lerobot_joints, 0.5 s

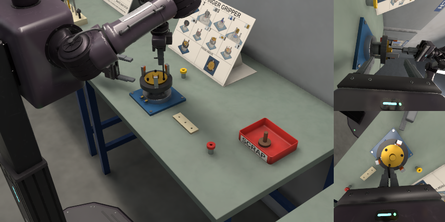R joints 113 22 -114 100 -71 18 33, 471 -70 187, 0 0 -100, 72 69 0, 4. L joints 61 58 -124 102 40 31 -30, 425 69 107, 34 -94 0, 0 0 100, 86. Torso joints 823. Base. Camera -347 -1036 963, 51 59 -63, 73 -68 -4
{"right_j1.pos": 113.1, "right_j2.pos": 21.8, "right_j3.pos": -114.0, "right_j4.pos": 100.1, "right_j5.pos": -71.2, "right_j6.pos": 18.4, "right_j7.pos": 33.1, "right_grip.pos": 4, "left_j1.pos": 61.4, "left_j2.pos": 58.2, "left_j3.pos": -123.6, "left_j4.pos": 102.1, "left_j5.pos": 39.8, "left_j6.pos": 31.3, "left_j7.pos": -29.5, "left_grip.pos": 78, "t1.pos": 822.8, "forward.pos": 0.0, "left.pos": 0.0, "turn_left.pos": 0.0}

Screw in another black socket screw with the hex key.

{"right_j1.pos": 110.8, "right_j2.pos": 21.7, "right_j3.pos": -111.6, "right_j4.pos": 97.8, "right_j5.pos": -73.7, "right_j6.pos": 17.1, "right_j7.pos": 94.5, "right_grip.pos": 0, "left_j1.pos": 61.4, "left_j2.pos": 58.2, "left_j3.pos": -123.6, "left_j4.pos": 102.1, "left_j5.pos": 39.8, "left_j6.pos": 31.3, "left_j7.pos": -29.5, "left_grip.pos": 78, "t1.pos": 823.0, "forward.pos": 0.0, "left.pos": 0.0, "turn_left.pos": 0.0}
